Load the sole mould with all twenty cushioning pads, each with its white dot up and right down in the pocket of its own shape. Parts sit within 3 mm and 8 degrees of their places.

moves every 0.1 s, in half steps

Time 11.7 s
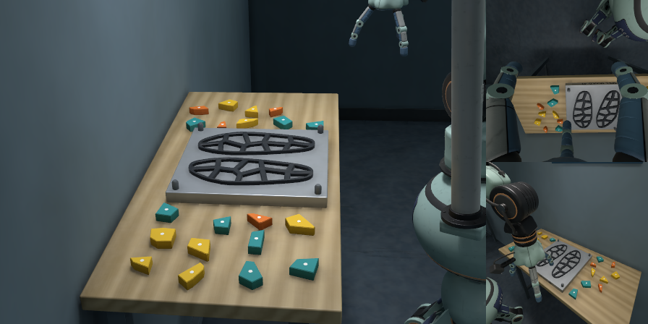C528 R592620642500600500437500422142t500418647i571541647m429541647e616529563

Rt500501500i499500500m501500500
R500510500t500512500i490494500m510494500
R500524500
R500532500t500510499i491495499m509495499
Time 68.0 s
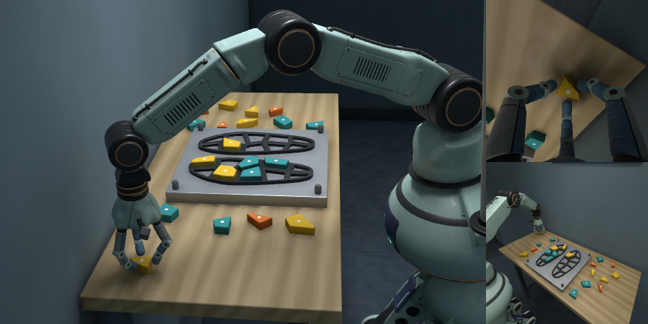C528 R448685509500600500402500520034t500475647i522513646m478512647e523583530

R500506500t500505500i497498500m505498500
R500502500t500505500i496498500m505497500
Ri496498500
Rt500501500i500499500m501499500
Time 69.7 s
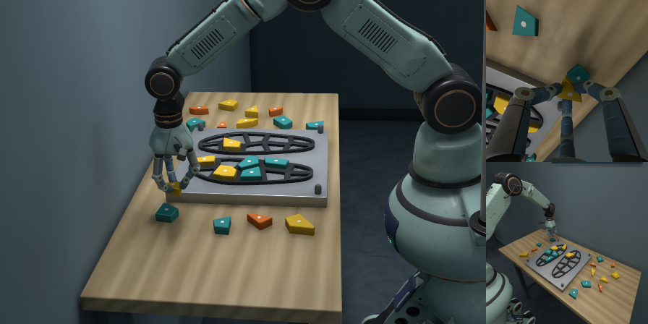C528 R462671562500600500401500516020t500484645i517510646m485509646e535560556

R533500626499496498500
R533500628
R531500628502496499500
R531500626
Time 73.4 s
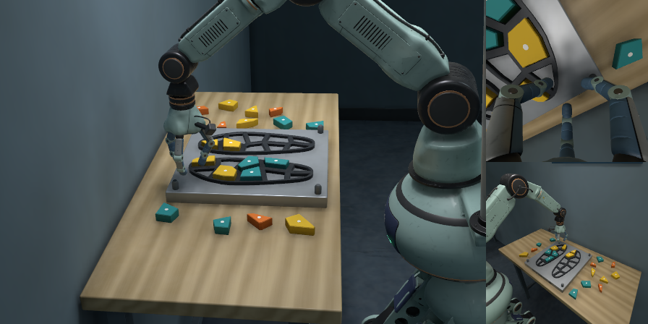C528 R464673583499600500405499468051t500467646i529517647m471517647e535562566

R464506385500468500500
R466514391499470498500
R472526410498476499500
R478534433498480501500
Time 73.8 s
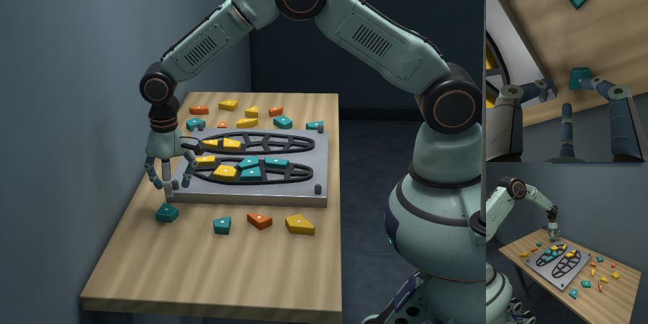C528 R457676560500600500414500449051t500467646i529517647m471517647e530566556

R487532464
R494526485500496500500
R498514494
hold
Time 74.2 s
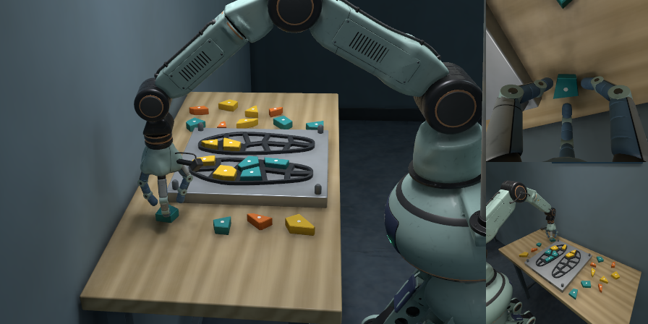C528 R455682555501600500417501444051t500467646i529517647m471517647e527570553

hold
hold
hold
R499508502501500502500
R499516504
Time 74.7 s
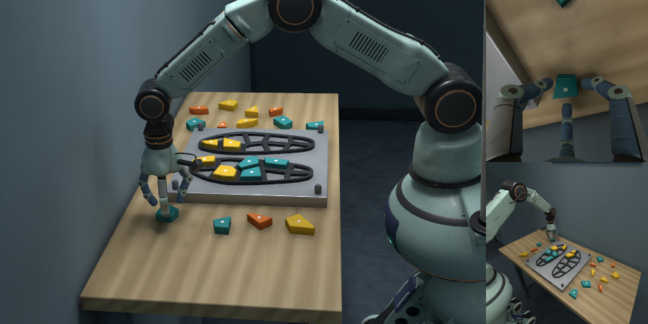C528 R455682555500600500417500444051t500467646i529517647m471517647e527570554

R501518502
R500516500t500504500i495497500m505497500
R500512500
Rt500504500i495497500m505497500
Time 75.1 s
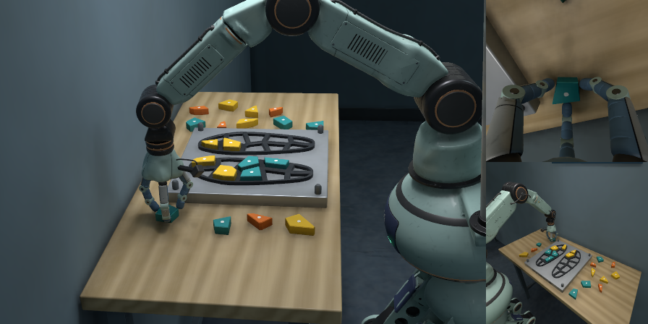C528 R455686556500600500417500444046t500469646i527516647m473515647e526572554

Rt500504500i496497500m504498500
Rt500501500i498499499m501499499
Rt500511496i484491493m516491493
Rt500523490i471483483m529483483
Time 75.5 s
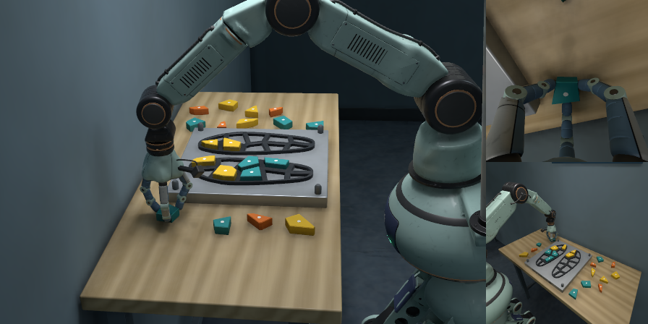C528 R455686556500600500417500444040t500471647i524514647m476514647e526572554

R500498500t500530484i464479474m536480475
R512488505500498500500i465479475m534481476
R527474513500494500500t500528486i467480477m533481478
R553456524500490500500t500527486m532481478
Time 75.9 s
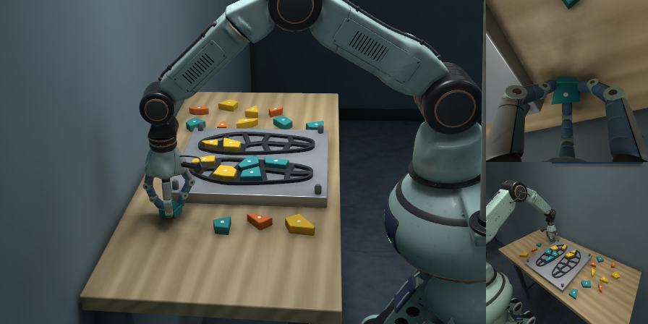C528 R458683557500600500418500442035t500473645i522514646m479512646e528569554

R577444536500488500500i467479477
R599446546500486500500
R613458550499482498500
R616476554499482498500i467478476m533481477
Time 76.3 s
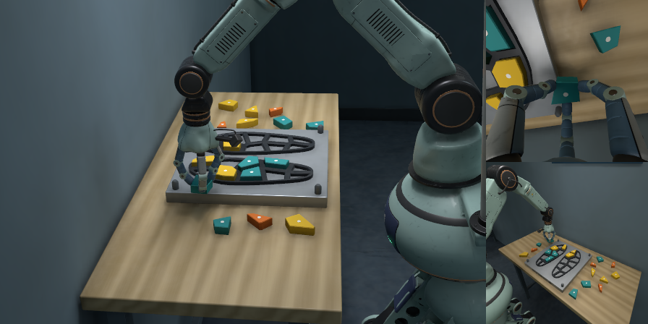C528 R478673566499600500425499434035t500473645i522514646m479512646e543552558

R616492554501482498500
R616498554501482498500
R615500552501482498500
R605500546501484498500
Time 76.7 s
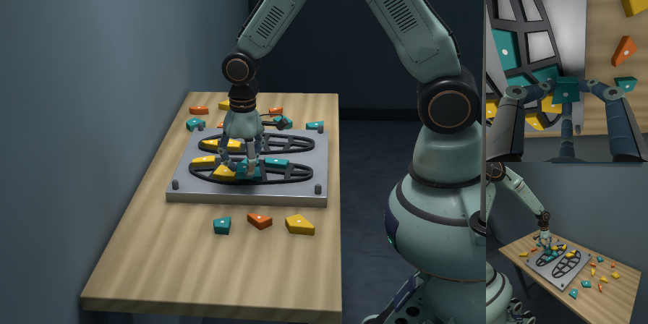C528 R500671576499600500433499426035t500473645i522514646m479512646e558542562

R589502541501486498500
R563508529501490498500
R538516516501494498500
R517520508499496498500
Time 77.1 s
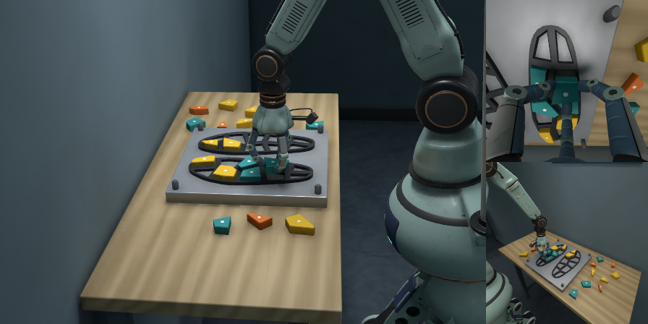C528 R517673583499600501441500420035t500473645i522514646m479512646e564539564

R505518503
hold
hold
hold
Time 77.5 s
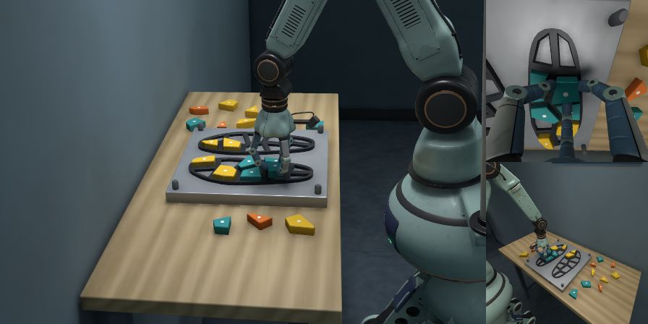C528 R518675583500600500441500419035t500473645i522514646m479512646e562540565

R498504501502500499500t500524489i472480481m529483482
R498508499502498499500t500517493i479485488m521488489
R499510498t500506498i492494497m508495497
R502508499t500499500i500501500m499500500
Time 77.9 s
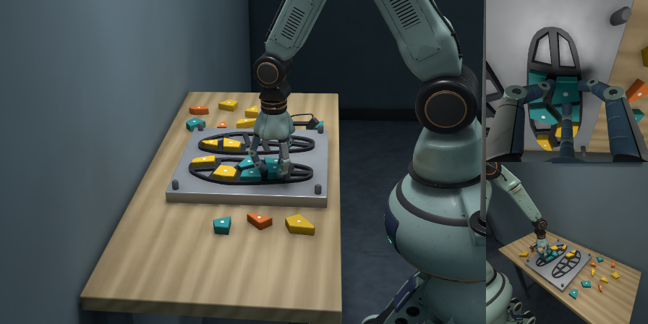C528 R518677583500600501442501418037t500472646i523513646m478512646e561540565

Rt500498500i502502500m497502500
R500502500t500498500
R500502500
Ri501500500
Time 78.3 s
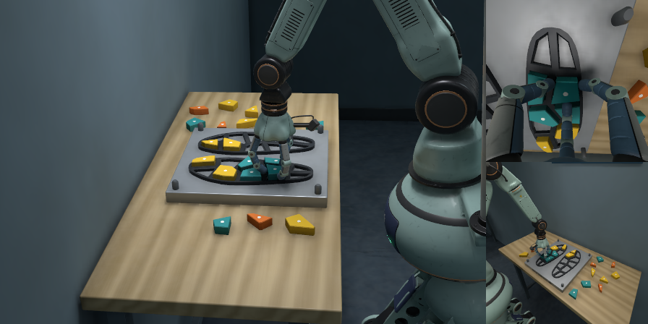C528 R518677583500600501442501418042t500469646i524515646m476514646e561541565

Ri502501500m498501500
hold
R500498500
R500490500
R499482498
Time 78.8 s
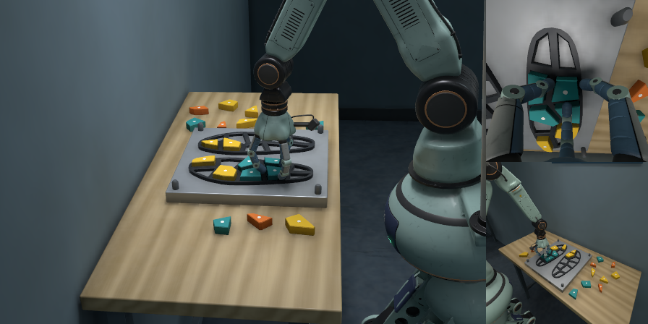C528 R518677583500600501442501418045t500469646i526516646m474515646e561540565

R493482490500506500500i501500500m499501500
R483484478500514500500i500499500m499500500
R466492456500528500500t500504499i495496498m505497499
R451498433499540498500t500499500i500499500m500500501
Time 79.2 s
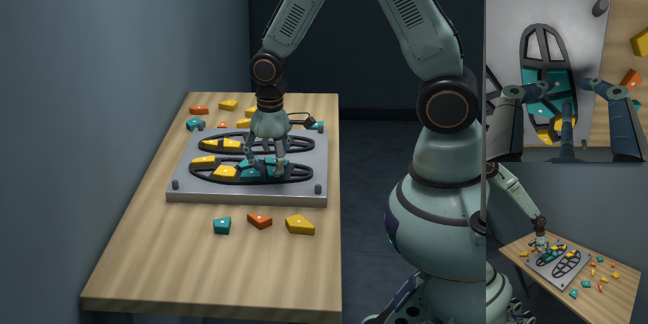C528 R514673578500600501433501426043t500470646i526515646m474515646e562539562

R438500416499550498500t500506499i492495498m508496498
R431500408498556501500t500499501i502501501m498501501
R430506404499558502500
R430514404499558502500
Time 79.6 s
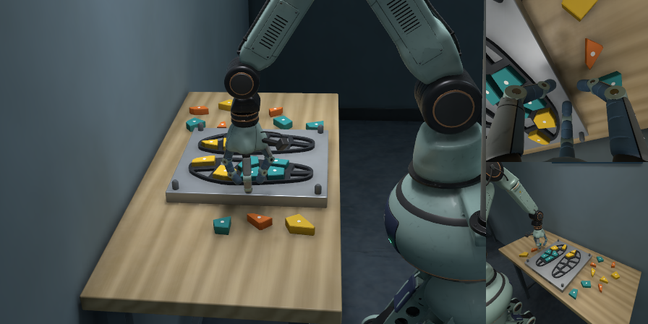C528 R500674559501600501410501457040t500471646i524514646m476514646e554543555

R434526411499554502500
R444534423498546501500t500499500
R459534447498534501500
R476526469499520502500
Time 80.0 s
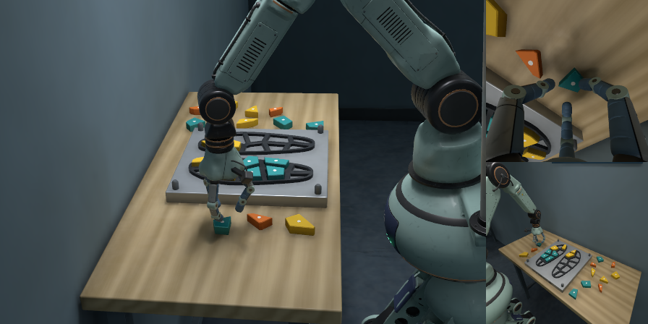C528 R488680543501600501401501490044t500470647i526515646m474515647e544551548

R490514486499510502500
hold
hold
R500500500
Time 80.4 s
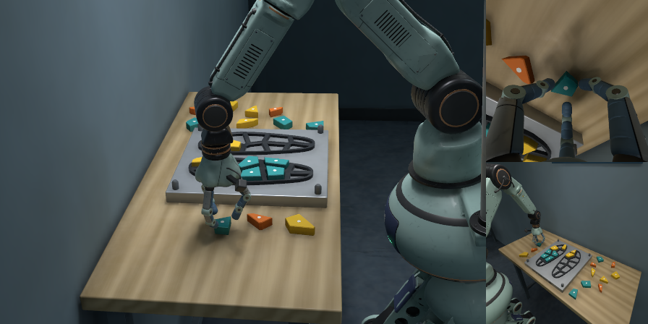C528 R486682541500600500400500495044t500470646i526515646m474515647e542553547

R500502500
R500508500
R498514501499500502500
R498516501
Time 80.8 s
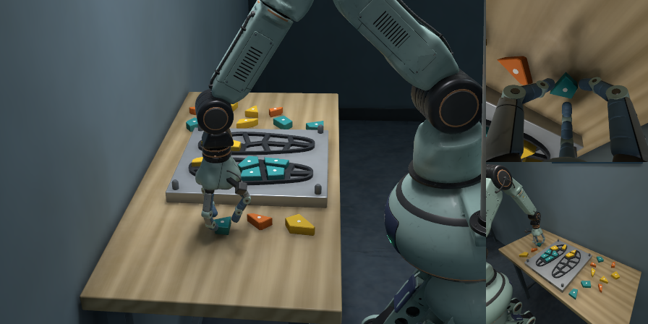C528 R486684541499600500400499495044t500470646i526515646m474515647e541553547

R500516500t500505500i496498500m505498500
R500512500
Rt500505500i496498500m505497500
Rt500505500i496498500m504497500
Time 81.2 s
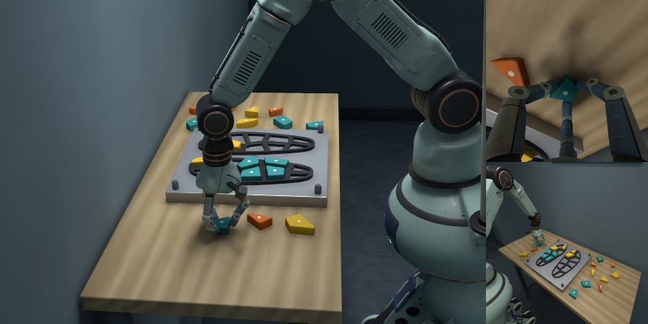C528 R486686541499600500400499495034t500475647i522513647m479513647e540555547

Rt500502500i498499500m501499500
Rt500511495i486492493m515491492
Rt500522489i473484483m528484482
R502500501500498500500t500527485i467481477m533481476
R506488513500492500500t500527484i466481475m534480474
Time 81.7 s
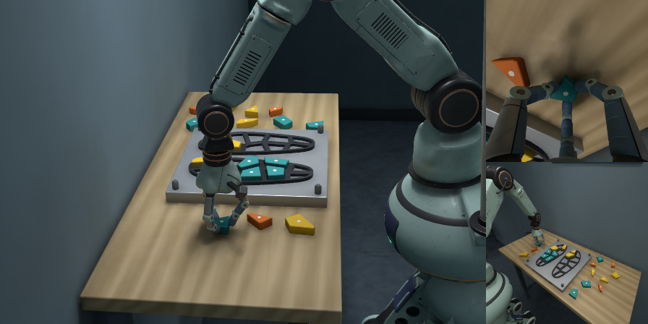C528 R486686541499600500400499494029t500478646i520511645m481511646e540554547

R512472528500486500500t500527484i465481475m535480474
R522456552500474500500t500527484
R531446576500462500500
R539448597500452500500
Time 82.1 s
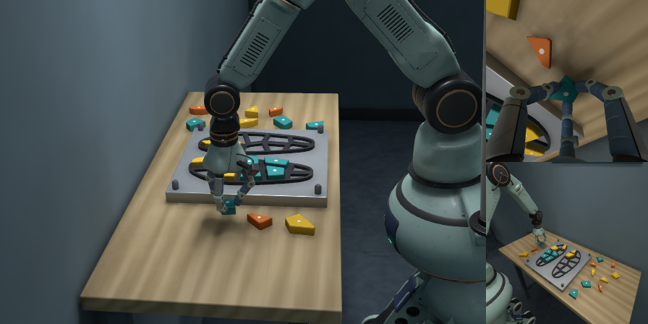C528 R490679549499600499402499479029t500479645i520511645m481512646e548548553

R545458610502444499500
R548474615502442499500
R548490615501442498500
R546498616501442498500
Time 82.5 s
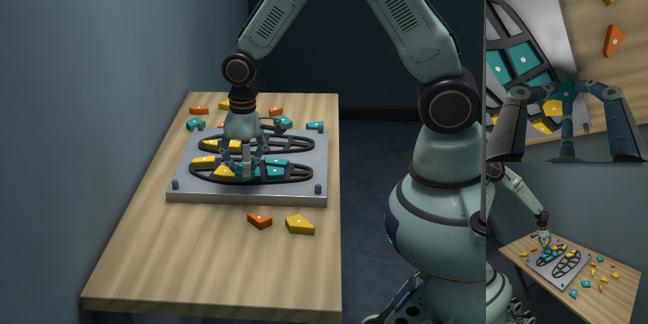C528 R501671576499600499422498438029t500479645i520511645m481512646e557542562

R546500616502442499500
R546502616502440499500t500526485i464481474m535479473
R546502614502440499500
R545502612502444499500
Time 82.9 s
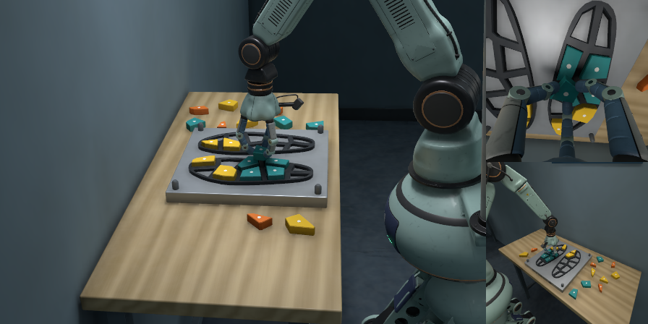C528 R511671600499600498456498410029t500479645i520511645m481512645e560542571

R542502608502446499500
R534508588502456499500
R527516565502468499500
R515520537504480499500
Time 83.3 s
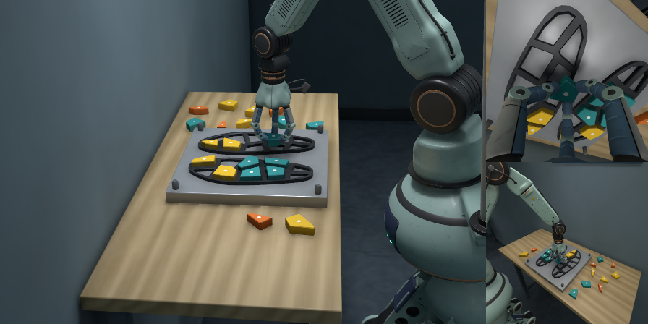C528 R519673619499600498488498401029t500479645i520511645m481512645e561544580

R507518517
R502510506502498499500
hold
hold
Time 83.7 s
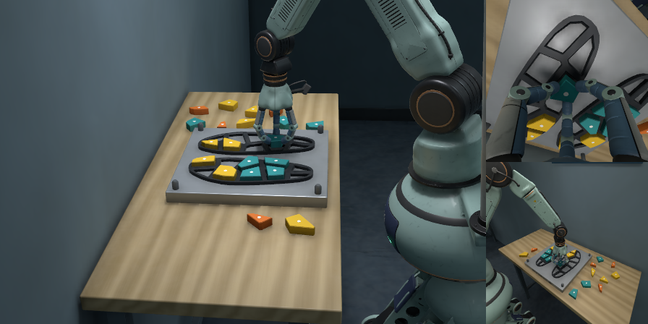C528 R520675621500600500491500400029t500479645i520511645m481512645e560545582

hold
R500506500499504498500t500524487i466484477m533481476
R502510499498506499500t500522488i468485479m532482478
R500510500t500521489i469485480m530483480
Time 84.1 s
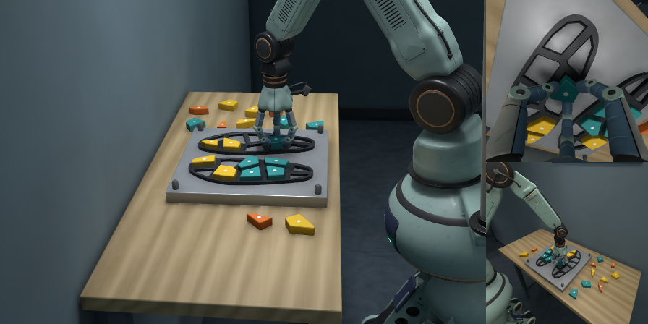C528 R521676621500600499489499401029t500479645i520512645m480512646e560546583

R500510500t500516493i476488487m524487487
R500510500t500506498i491496497m509495497
R500508500t500499500i501500500m499500500
Rt500497500i502502500m498501500
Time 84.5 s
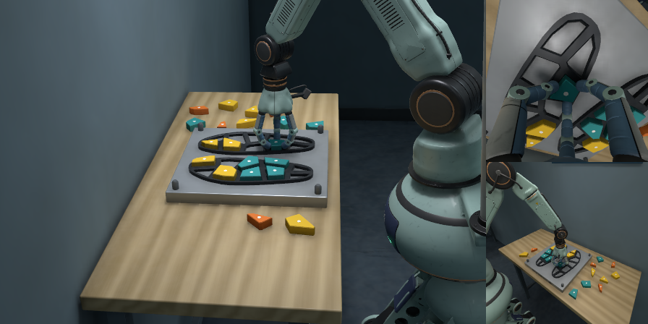C528 R521678621500600499489499401033t500477646i522513646m478513647e559547584

Ri502501499m498501499
hold
hold
Rm499501500
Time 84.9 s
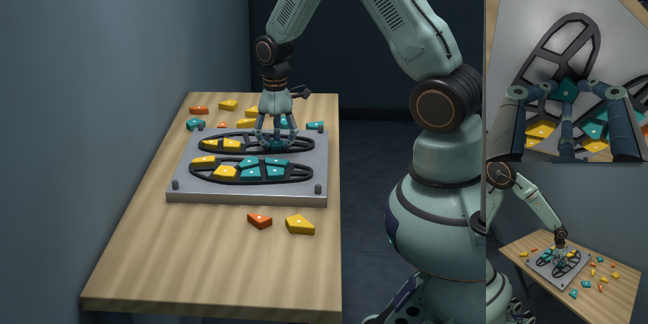C528 R521678621500600499489499401036t500475645i523513645m477513646e559547584

Rt500498500i501501501m498501500
R500498500t500497501i502501501m498501501
R500490500t500497501i502501501
R502480501500502500500t500498501
R507478508500508500500t500498500
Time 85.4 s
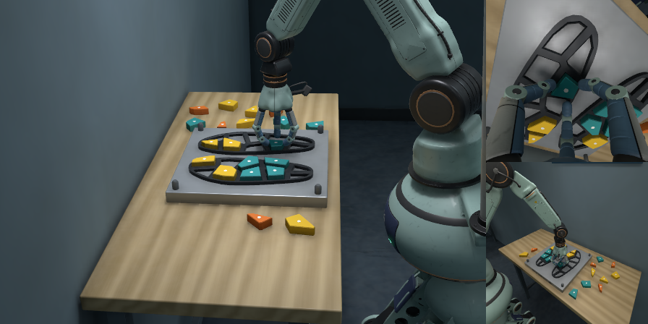C528 R521675622500600499487499401041t500472646i525514646m475515647e560546583

R513480517500518500500t500496500i503502500m497501500
R525488536500536500500
R537496554500552500500m498501500
R547500568502566499500
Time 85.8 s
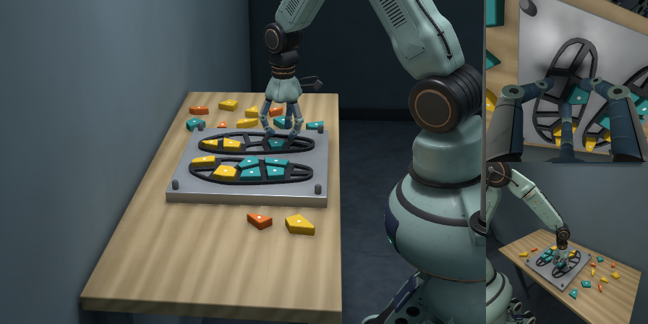C528 R527673631500600499458499409048t500468646i527516646m473516647e563545585

R552500577502574499500
R554500578502576499500
R557502579501578498500
R557506579501578498500
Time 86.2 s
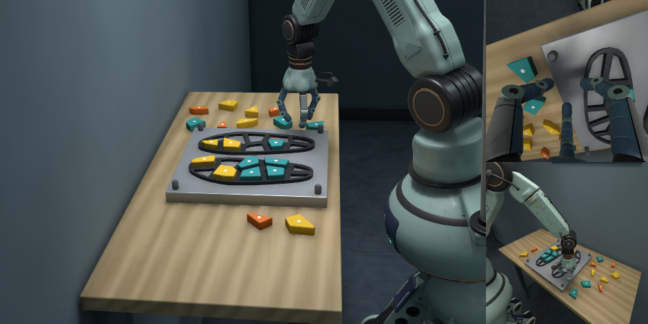C528 R539673648500600499415499447048t500468646i528516646m473516647e567547593

R555514580502578499500
R548526571502570499500
R541534561500558500500
R529532543501542498500
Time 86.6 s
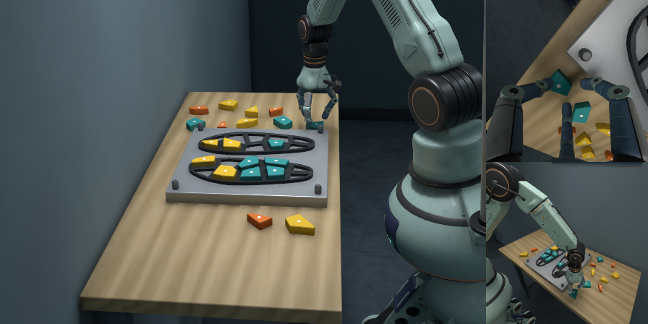C528 R549678661499600499401499490048t500468646i528516646m473516647e570553604

R518524526501526498500
R510514512502512499500
hold
R499500498
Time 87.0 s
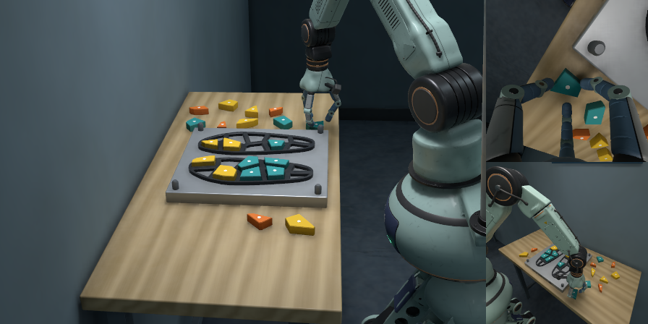C528 R552682664500600500400500502048t500468646i528516646m473516647e571555608

hold
hold
R500508500
R502514499
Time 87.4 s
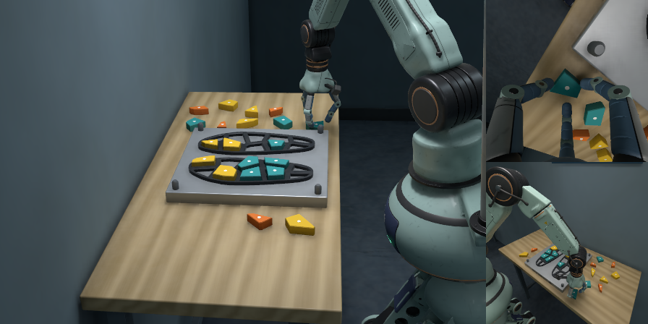C528 R551682664500600500400500501048t500468646i528516646m473516647e571555608

R502518499
R500516500t500505500i497498500m504498500
R498512501
R500506500t500504500i497498500m504498500
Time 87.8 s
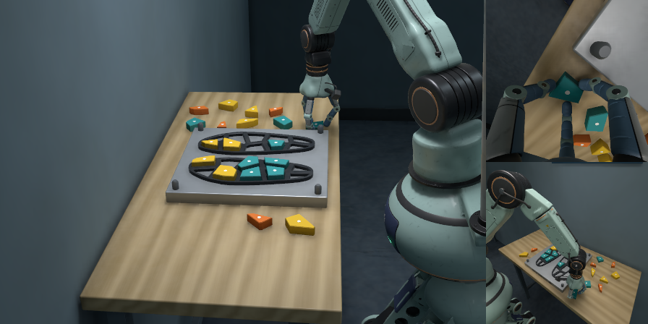C528 R551686664500600500400500501041t500472646i525515646m476514647e570557610

Rt500504500i497498500m504498500
Rt500504500i497498500
Rt500499500i501500500m501500500
Rt500511496i486492494m515491493
R498498499t500522489i472484484m528483483
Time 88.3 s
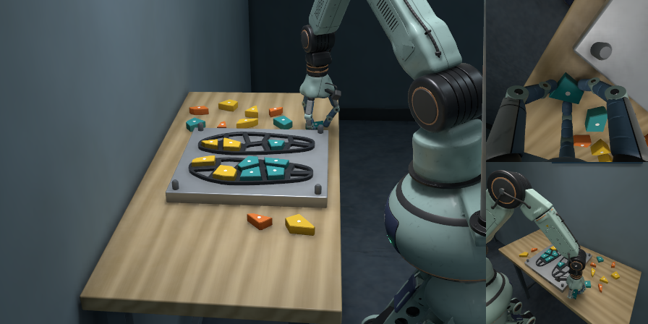C528 R552686664500600500400500501038t500474647i524514646m477513647e570557610

R490488495500492500500t500530483i464480475m536479473
R482474489500480500500t500528485i466481477m535480475
R464458477500464500500i466481477
R446452466500448500500t500527485i465481476m535480474
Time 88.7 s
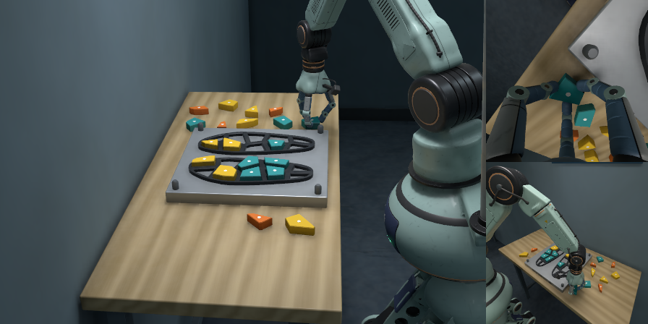C528 R547681662500600500401500486033t500477645i522513645m479512646e569554605

R431460458500434500500
R422474454498424501500
R419486451498420501500
R421496450500420500500
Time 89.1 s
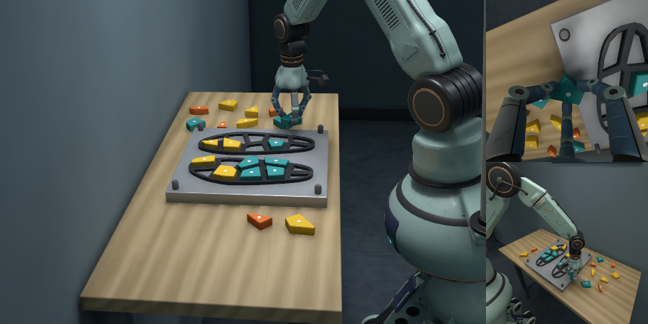C528 R533674653500600500418500443033t500477645i522513645m479512646e564551598

R420500448500420500500
R421500452498422501500
R427500457498428501500
R439504462501438502500
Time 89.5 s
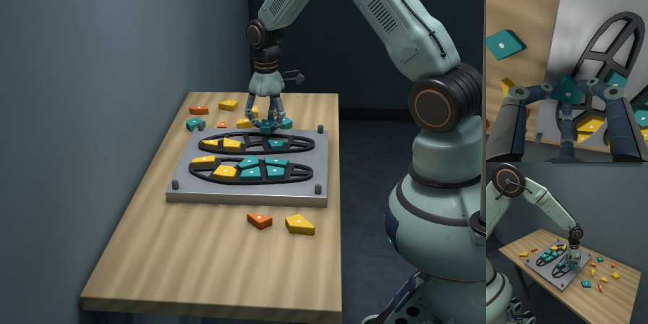C528 R516674643501600500464500407033t500477645i522513645m479512646e556553593

R457506473501458502500
R475506485501474502500
R488502495498488501500
R498500499
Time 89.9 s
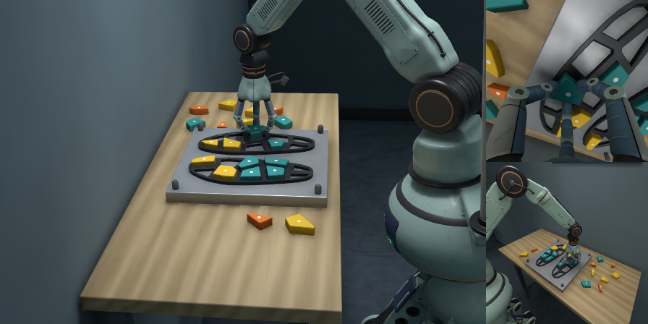C528 R507675638500600500492500400033t500477645i522513645m479512646e553555591

R500500500i464481475m536480473
hold
Rt500525487i466483478m534481476
R502506499501502502500t500522489i469485481m531483480
R502510501501504502500t500520491i472486484m528485483
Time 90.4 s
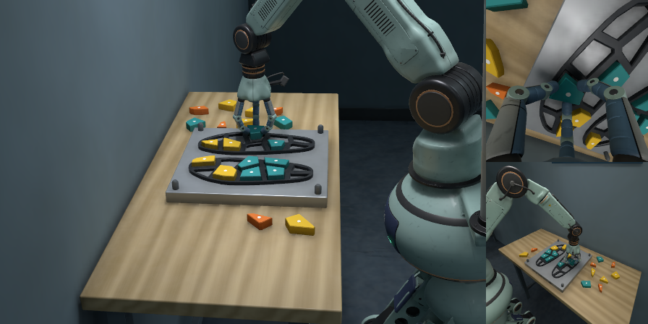C528 R507676638500600500492500400033t500477645i522513645m479512646e553555591

R501510502t500518492i474487486m527486485
R500510500t500514495i480490491m520489490
R500508500t500505498i493497497m507496497
R500506500t500499500i501501500m499500500
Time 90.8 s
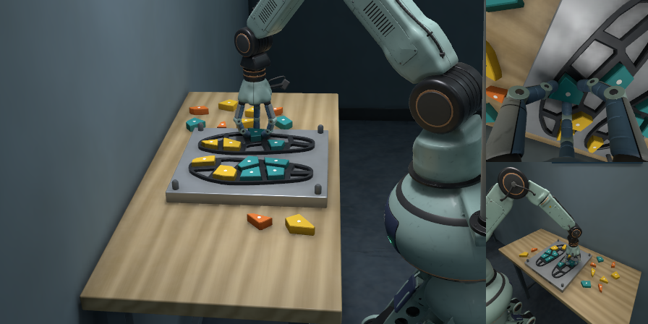C528 R508678638499600500490500400034t500476646i523513646m479512646e553556592

R500504500t500497499i502502500m498502500
Ri502501500m498501500
hold
hold
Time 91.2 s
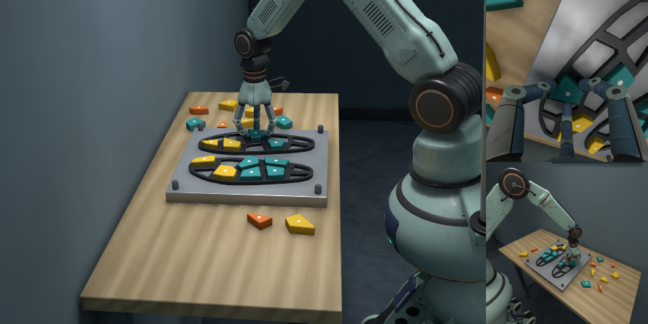C528 R508678638499600500490500400040t500473645i525515646m476514646e552556592

Rt500498501m498501500
Rt500497501
R502498499t500497501i501501500m498501500
R502490499t500498501i501501501m499501500
R501480502
R497478511500504500500
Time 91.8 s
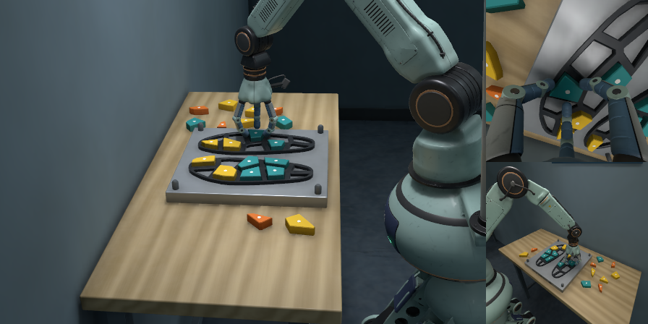C528 R508677638499600500490500400045t500470646i526516646m474515646e553555591

R493480525500508500500t500504500i496498500m503498500
R486488552500516500500t500508498i490494497m510494497
R479496577500522500500t500503500i497498500m503498500
R474508597499528498500t500509497i488493495m512493495
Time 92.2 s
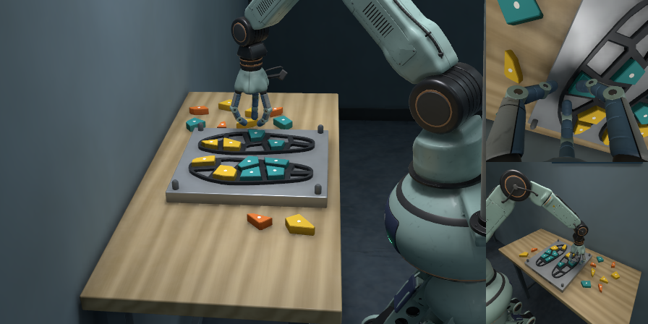C528 R505673648499600500480500402032t500475646i520512645m480512645e553558596

R471514608500532500500t500498501i503501501m497502501
R474526602500530500500
R477534586500526500500m494504503
R485532561502520501500
